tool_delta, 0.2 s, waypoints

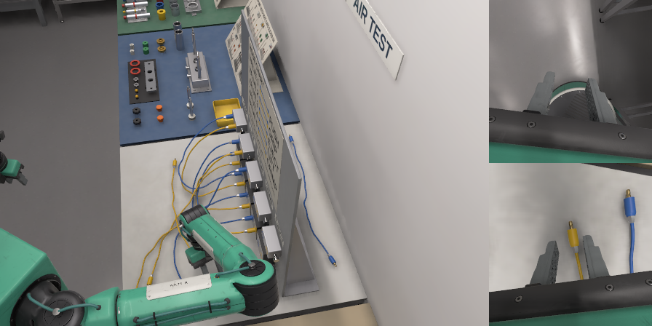R -87 1302 670, 25 88 -40, -84 0 -54, 32. L -742 1193 955, 4 96 26, 99 -1 -15, 40. Base. Camera 1355, 0 76 65, 100 0 0

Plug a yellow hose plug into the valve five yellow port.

R500502512500500500496 L500500500500500500500 B500500500
